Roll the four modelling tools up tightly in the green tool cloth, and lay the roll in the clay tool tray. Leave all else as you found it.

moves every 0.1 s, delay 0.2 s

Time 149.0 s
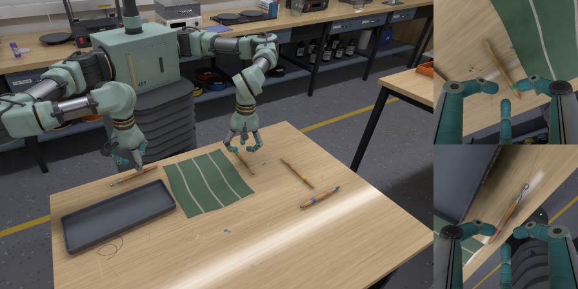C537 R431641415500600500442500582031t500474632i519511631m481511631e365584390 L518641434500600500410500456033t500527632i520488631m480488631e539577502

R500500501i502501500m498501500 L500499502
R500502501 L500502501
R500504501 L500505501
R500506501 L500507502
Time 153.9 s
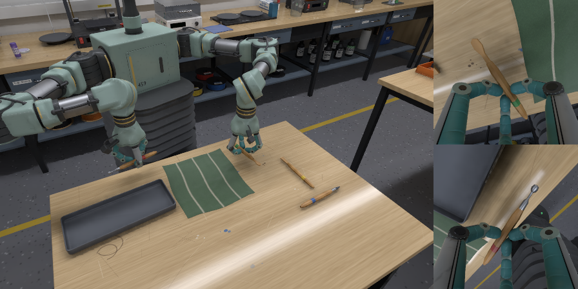C537 R433637415500600500444500583013t500483633i511508631m489507632e368582389 L519643435500600500423500436013t500517632i511493631m489493631e540581502

R528497503500502500500m500496499 L500490502500481500500
R529498504500502500500 L501490503500481500500
R530499504499502500500 L503490504500480500500t500496498i500503499m500503499
R530499504499502500500 L504491505500479500500
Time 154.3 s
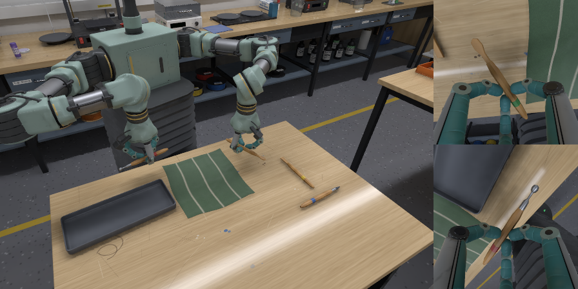C537 R444636416500600500446500584013t500483633i511508631m489507632e379581389 L519640435500600500441500419013t500517632i511493631m489493631e540580502

R531498504500502500500 L505492505500479500500
R531498504500502500500i500496500 L505492505500479500500
R532498504500502499500 L506493505500479500500
R531498504499502499500 L507494505500479500500
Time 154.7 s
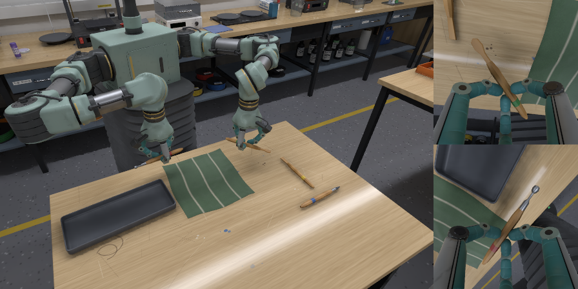C537 R456636417499600500448499586013t500483633i511507632m489507632e392581389 L521637436500600500465500406013t500517632i511493631m489493631e541579504

R531499504500502499500 L507495506500479500500
R531499503500502500500 L507495506500479500500e503507504
R530500503500502500500 L507496506500480500500e502505502
R529499504499502500500 L507496506500480500500e502505502
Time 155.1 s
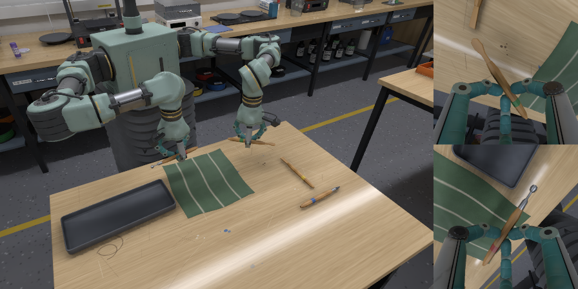C537 R467636418500600500451499587013t500483633i511507632m489507632e403581391 L524635438500600500492500400013t500517632i511493631m489493631e542580506

R528499504499502499500 L507496505500481499500
R526499503500502499500 L506496505500482500500
R523504503500502499500 L505496505500483500500
R519509502500502500500 L505496505500484500500
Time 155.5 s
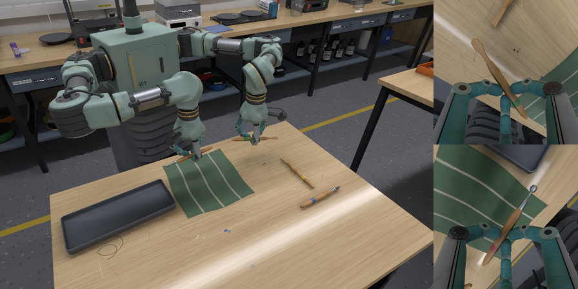C537 R478636419500600500453500588013t500483633i511507632m489507632e413581394 L526635439500600500517500401013t500517632i511493631m489493631e543581508

R512513502 L504496504500485500500
R505516501500501500500 L504497504500487500500
R501516501 L504497504500488500500
R499513501500501499500 L503497503500491499500
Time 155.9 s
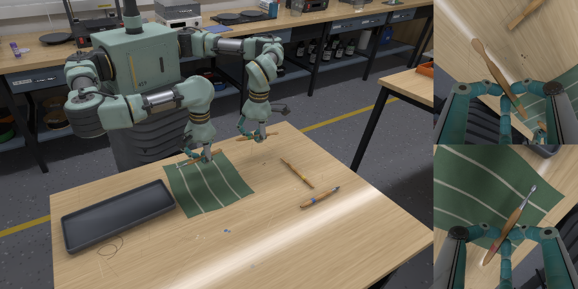C537 R484641420499600500455500589013t500483633i511507632m489507632e418584396 L528634441499600500536500407013t500517632i511493631m489493631e544581509

R499507501 L501498502500494500500
L499498501500498500500t500495497i501503500m500503500
hold
hold
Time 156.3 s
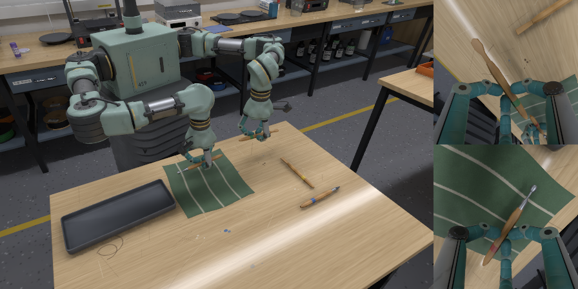C537 R484645420500600500456500590013t500483633i511507632m489507632e418586396 L529633441500600500544500410013t500517632i511493631m489493631e544582510

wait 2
R499498500
L498499500
hold
R498499500
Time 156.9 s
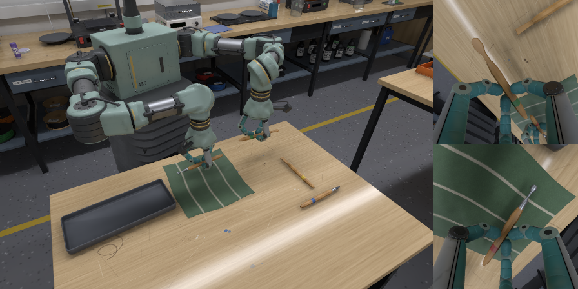C537 R484644420500600500456500590013t500483633i511507632m489507632e418586396 L529633441500600500544500410013t500517632i511493632m489493632e544581510

hold
hold
R500501501
R500503501
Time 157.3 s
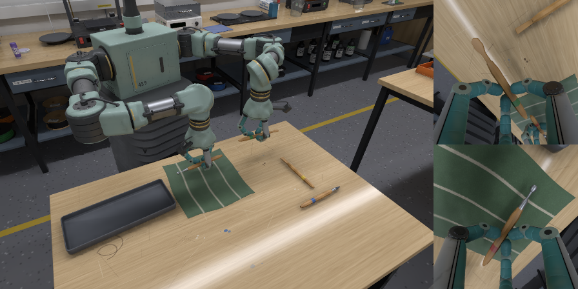C537 R484644419500600500456500590013t500483633i511507632m489507632e417586396 L529633441500600500544500410013t500517632i511493632m489493632e544581510

R500505501
R499506501
R499507501
R499508501
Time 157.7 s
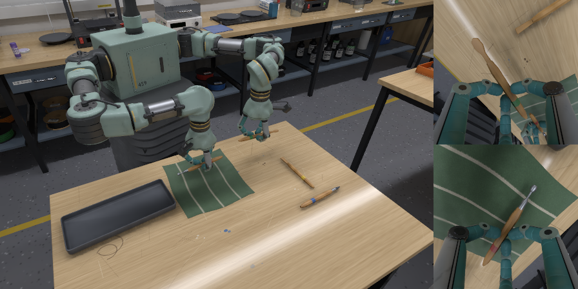C537 R484646420500600500456500590013t500483633i511507632m489507632e418588396 L529633441500600500544500410013t500517632i511493632m489493632e544581510

R499508500
R499508500
R499506500
R499505501
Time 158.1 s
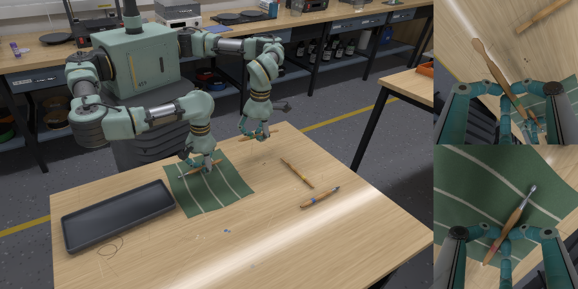C537 R484650419500600500456500590013t500483633i511507632m489507632e417590396 L529633441500600500544500410013t500517632i511493632m489493632e544581510

hold
R499501501
hold
hold
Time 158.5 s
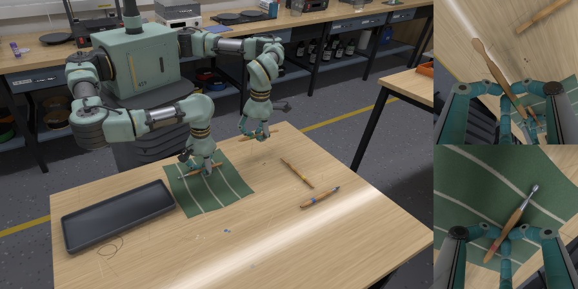C537 R484651419500600500456500590013t500482633i511507632m489507632e418591396 L529633441500600500544500410013t500517632i511493632m489493632e544581510

hold
Rt500503498i500498499m500498499
Rt500500499i499500500m501500500
Rt500498500i501501500m499501500
Rt500497500i503501500m497501500
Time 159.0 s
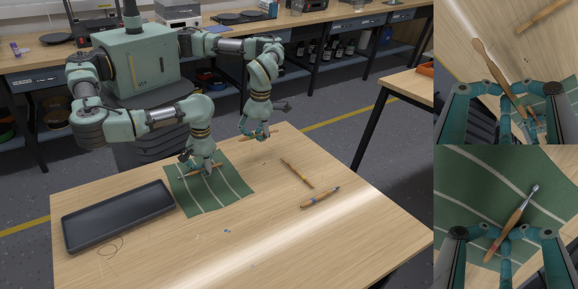C537 R484652419500600500456500590013t500482633i511507632m489507632e418591396 L529633441500600500544500410013t500517632i511493632m489493632e544581510

Rt500496500i505502500m496502500
Rt500493499i509505500m491504500
Rt500493500i510505501m490505501
Rt500496500
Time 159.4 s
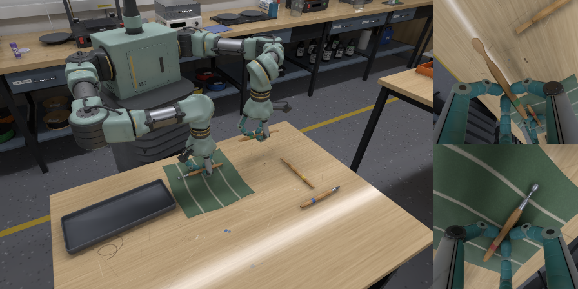C537 R484652419500600500456500590023t500477633i515509632m485509632e417591396 L529633441500600500544500410013t500517632i511493632m489493632e544581510

hold
Ri502501500
hold
hold
hold
